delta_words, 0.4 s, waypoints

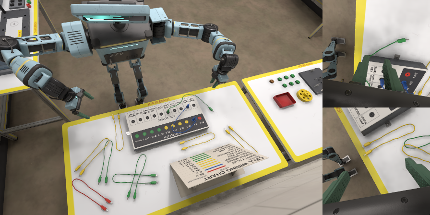R -336 842 430, 47 88 0, 0 0 -100, 110. L 394 873 641, -9 100 -3, 25 -1 -97, 28. Base. Camera 1056, 6 88 46, 100 -7 0

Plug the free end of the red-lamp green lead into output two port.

R right 0 L right 2 down 17 near 14 tipnear 10 ccw 23 tipleft 4 B500500500
